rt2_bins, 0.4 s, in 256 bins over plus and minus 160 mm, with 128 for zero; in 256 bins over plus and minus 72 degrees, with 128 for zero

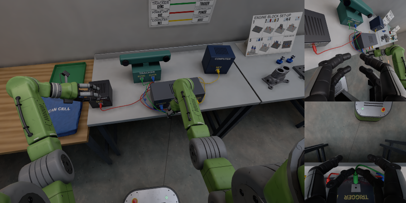R 533 -197 897, 1 0 -100, -7 100 0, 59, tips 18 -38 147, 18 38 147, -18 9 144, -18 -9 144. L 557 211 1119, 32 -71 -63, -23 -70 67, 20, tips 18 18 147, 18 -18 146, -18 -18 147, -18 18 147. Base. Head -6 55. Camera 106 -7 1667, 57 -6 -82, -11 -99 0

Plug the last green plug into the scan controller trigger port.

0 132 128 127 128 128 127 134 128 128 128 128 128 128 128 128 128 128 128 128 128 128 128 128 128 128 215 128 128 128 128 128 128 128 128 128 128 128 128 128 128 128 128 128
